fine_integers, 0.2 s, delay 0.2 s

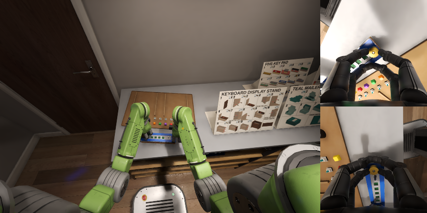R 414 -138 52, 1 1 -100, -98 22 0, 0, tips 18 -8 143, 18 3 141, -18 17 146, -18 -17 146. L 457 55 52, 0 0 -100, 78 63 0, 17, tips 19 16 146, 18 -17 146, -18 -6 142, -18 4 141. Base. Head -6 52. Camera 108 -7 775, 61 -6 -79, -10 -100 0
41395,-13830,5220,-19622,24442,14,0,1843,-776,14283,1842,338,14100,-1842,1687,14572,-1842,-1653,14602,45661,5550,5195,13542,28321,49,1670,1891,1565,14560,1842,-1705,14601,-1842,-594,14179,-1842,412,14135,0,0,0,-964,9086

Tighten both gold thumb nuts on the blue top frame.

40143,-13128,5258,-7566,30487,-23,0,1843,-377,14078,1842,-257,13802,-1842,-302,13672,-1842,544,13605,44135,5173,5244,24552,19598,8,0,1885,-346,13667,1842,1267,13121,-1842,977,13314,-1842,-1095,13349,-1,-3,-4,-974,9084
